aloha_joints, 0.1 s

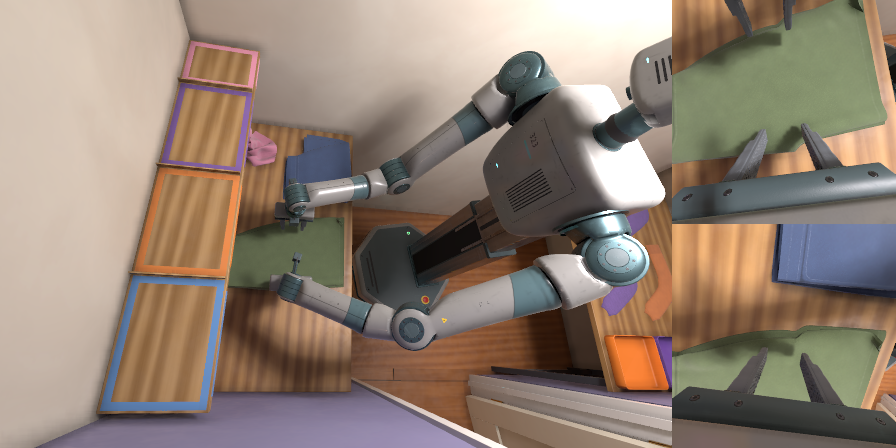R joints 32 -10 -3 63 -7 -96 108, 661 -115 57, 0 0 -100, -98 18 0, 60. L joints 57 12 -79 45 79 -64 -72, 696 81 46, -5 -26 -97, -98 18 0, 63. Torso joints 939. Base. Camera 768 282 1202, -22 -31 -92, -97 17 17
[0.994, 0.214, -1.379, 0.794, 1.378, -1.122, -1.250, 0.49, 0.562, -0.177, -0.052, 1.103, -0.119, -1.676, 1.877, 0.47, 0.939, 0.000, 0.000, 0.000]

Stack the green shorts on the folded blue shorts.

[0.993, 0.212, -1.378, 0.788, 1.379, -1.121, -1.253, 0.49, 0.562, -0.176, -0.051, 1.098, -0.119, -1.672, 1.877, 0.47, 0.939, 0.000, 0.000, 0.000]
